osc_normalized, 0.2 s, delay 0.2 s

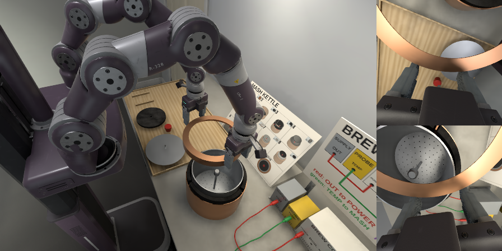R 483 -259 232, 1 0 -100, 98 18 1, 71. L 435 -7 232, -1 1 -100, -98 -18 1, 70. Base. Camera 151 -585 819, 29 65 -70, 91 -40 0

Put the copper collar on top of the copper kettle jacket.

[-0.081, -0.239, -0.043, 0.000, 0.000, 0.000, -0.49, -0.083, -0.236, -0.044, 0.000, 0.000, 0.000, -0.48, 0.000, 0.000, 0.000]
